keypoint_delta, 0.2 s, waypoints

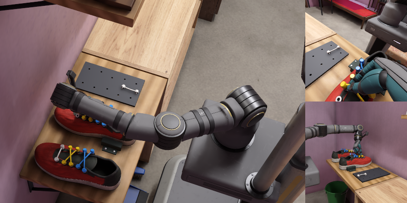R -47 1418 885, -18 88 45, 97 24 -8, 0, tips 13 34 106, 13 46 106, 5 37 58. Base. Camera 1515, 9 84 54, 99 -11 0

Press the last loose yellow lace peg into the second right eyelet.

R500502500497498500505500499t500507498i501492498m500500500 B500500500
